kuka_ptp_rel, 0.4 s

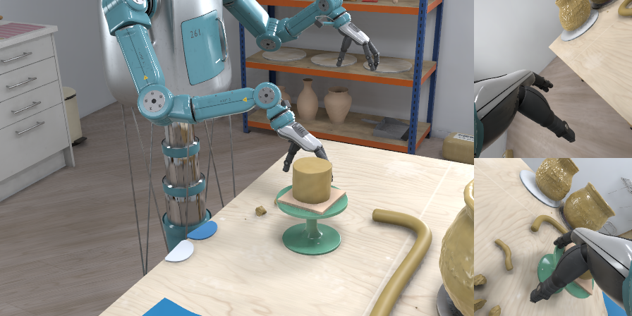R joints 33 24 -32 84 14 -69 35, 563 -240 967, 1 0 -100, 99 -12 1, 96, tips 15 -15 122, 21 108 123, 4 110 124. L joints 19 36 0 112 34 -88 13, 475 357 1080, 0 0 -100, -100 0 0, 96, tips 15 12 123, 21 -106 124, 4 -106 125. Torso joints 463. Camera 1134 -1548 1664, -46 78 -41, 87 49 -4

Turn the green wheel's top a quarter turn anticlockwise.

R: PTP_REL {A1 -7.15, A2 4.63, A3 1.77, A4 10.98, A5 -0.03, A6 -2.66, A7 2.28}
